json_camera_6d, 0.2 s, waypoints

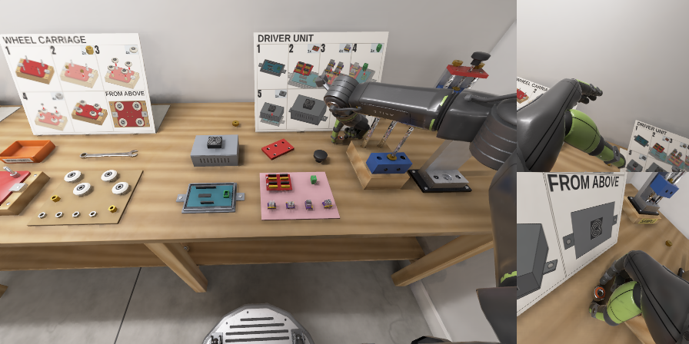R 277 -116 669, -5 57 82, 92 -30 26, 21, tips 15 21 125, 15 71 125, 6 43 74, -10 40 66, -22 39 60. L -207 -236 172, 61 -23 76, 56 80 -22, 96, tips 15 12 123, 21 -106 124, 4 -106 125, -13 -107 122, -28 -104 102. Base. Head -2 48. Camera 436, 0 -67 -75
{"right": {"position": [0.277, -0.116, 0.669], "rotation": [-0.393, -0.767, 0.506, 0.918, -0.295, 0.265], "gripper": 0.021, "thumb": [0.015, 0.021, 0.125], "index": [0.015, 0.071, 0.125], "middle": [0.006, 0.043, 0.074], "ring": [-0.010, 0.040, 0.066], "little": [-0.022, 0.039, 0.060]}, "left": {"position": [-0.207, -0.236, 0.172], "rotation": [0.554, -0.561, -0.616, 0.564, 0.797, -0.218], "gripper": 0.096, "thumb": [0.015, 0.012, 0.123], "index": [0.021, -0.106, 0.124], "middle": [0.004, -0.106, 0.125], "ring": [-0.013, -0.107, 0.122], "little": [-0.028, -0.104, 0.102]}, "base": [0.000, 0.000, 0.000], "head": [-0.036, 0.840]}

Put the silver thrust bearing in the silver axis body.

{"right": {"position": [0.277, -0.118, 0.668], "rotation": [-0.393, -0.768, 0.505, 0.918, -0.297, 0.263], "gripper": 0.003, "thumb": [0.015, 0.033, 0.124], "index": [0.015, 0.061, 0.125], "middle": [0.006, 0.043, 0.075], "ring": [-0.010, 0.040, 0.066], "little": [-0.021, 0.039, 0.060]}, "left": {"position": [-0.206, -0.236, 0.172], "rotation": [0.554, -0.559, -0.617, 0.564, 0.797, -0.216], "gripper": 0.096, "thumb": [0.015, 0.012, 0.123], "index": [0.021, -0.106, 0.124], "middle": [0.004, -0.106, 0.125], "ring": [-0.013, -0.107, 0.122], "little": [-0.028, -0.104, 0.102]}, "base": [0.000, 0.000, 0.000], "head": [-0.036, 0.840]}
